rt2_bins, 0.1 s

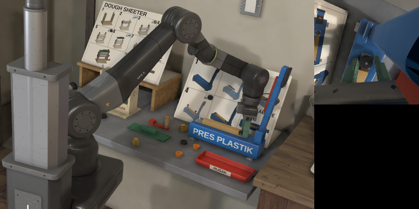R 525 -474 81, 0 0 -100, -98 -22 0, 32. Base. Camera -1113 -568 866, 88 24 -40, 30 -95 10

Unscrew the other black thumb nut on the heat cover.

0 128 129 128 128 128 89 180 128 128 128
